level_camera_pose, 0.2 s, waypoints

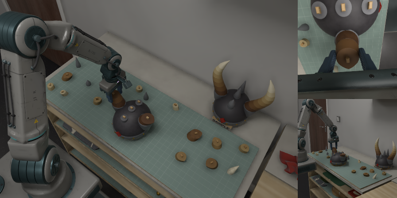R -130 878 675, 0 100 2, -59 2 -81, 51. Base. Camera 1042, 1 80 60, 100 -2 0
R468720419500600502441502419051 B500500500

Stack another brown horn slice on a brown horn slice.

R468721419500600502441502419041
